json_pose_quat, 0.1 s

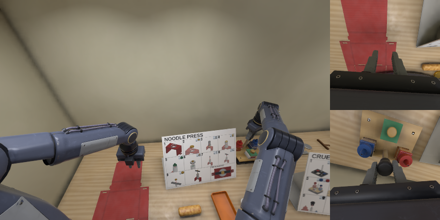R 563 -557 150, 0 0 -100, -41 91 0, 32. L 362 140 191, 0 0 -100, 0 -100 0, 30. Base. Camera 61 -3 743, 80 -1 -60, -1 -100 0
{"right": {"position": [0.563, -0.557, 0.150], "rotation": [0.001, -0.208, 0.978, -0.001], "gripper": 0.032}, "left": {"position": [0.362, 0.140, 0.191], "rotation": [0.001, -1.000, -0.001, 0.000], "gripper": 0.030}, "base": [0.000, 0.000, 0.000]}

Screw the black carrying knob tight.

{"right": {"position": [0.564, -0.556, 0.152], "rotation": [0.000, 0.017, 1.000, -0.001], "gripper": 0.000}}
